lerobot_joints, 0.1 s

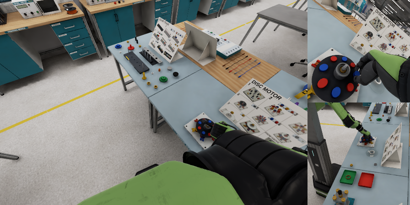R joints -43 53 110 -71 114, 217 -492 75, 1 -4 -100, 21 -98 4, 12, tips 15 32 124, 24 59 125, 7 57 125, -10 43 56. Torso joints 852. Base. Head -22 56. Camera 116 -27 795, 52 -21 -83, -38 -93 0
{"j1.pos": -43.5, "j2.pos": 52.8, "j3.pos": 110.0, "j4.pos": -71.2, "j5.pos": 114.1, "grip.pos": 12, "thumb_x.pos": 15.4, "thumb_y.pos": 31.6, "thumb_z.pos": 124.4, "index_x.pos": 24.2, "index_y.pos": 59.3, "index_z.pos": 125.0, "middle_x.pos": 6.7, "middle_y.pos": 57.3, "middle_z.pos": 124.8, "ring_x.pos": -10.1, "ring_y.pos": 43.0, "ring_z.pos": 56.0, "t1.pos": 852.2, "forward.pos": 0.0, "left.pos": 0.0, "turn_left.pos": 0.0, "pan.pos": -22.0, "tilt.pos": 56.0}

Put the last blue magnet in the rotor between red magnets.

{"j1.pos": -43.1, "j2.pos": 52.3, "j3.pos": 110.0, "j4.pos": -72.1, "j5.pos": 114.4, "grip.pos": 0, "thumb_x.pos": 16.7, "thumb_y.pos": 45.2, "thumb_z.pos": 120.4, "index_x.pos": 23.0, "index_y.pos": 53.7, "index_z.pos": 123.1, "middle_x.pos": 6.2, "middle_y.pos": 50.6, "middle_z.pos": 121.9, "ring_x.pos": -10.1, "ring_y.pos": 43.0, "ring_z.pos": 56.1, "t1.pos": 852.2, "forward.pos": 0.0, "left.pos": 0.0, "turn_left.pos": 0.0, "pan.pos": -22.2, "tilt.pos": 56.0}
